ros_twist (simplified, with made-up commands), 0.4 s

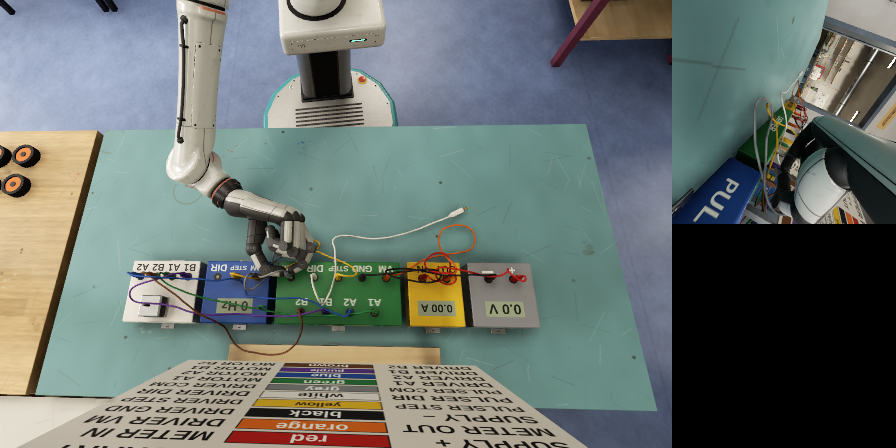R 853 -103 84, 95 13 -27, -14 99 -3, 0, tips 24 54 154, 26 78 157, 9 64 89, -14 62 79, -31 59 72. Base. Camera 984 15 774, -32 -2 -95, 8 100 -5

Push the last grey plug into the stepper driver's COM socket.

twist: {linear: {x: 0.001, y: 0.000, z: -0.002}, angular: {x: 0.00, y: 0.00, z: 0.00}}
gripper: {position: 0.000}
thumb: {thumb_x: 0.001, thumb_y: 0.006, thumb_z: -0.002}
index: {index_x: 0.003, index_y: -0.007, index_z: -0.004}
middle: {middle_x: 0.000, middle_y: 0.000, middle_z: 0.000}
ring: {ring_x: 0.000, ring_y: 0.000, ring_z: 0.000}
little: {little_x: 0.000, little_y: 0.000, little_z: 0.000}
cmd_vel: {linear: {x: 0.000, y: 0.000}, angular: {z: 0.000}}
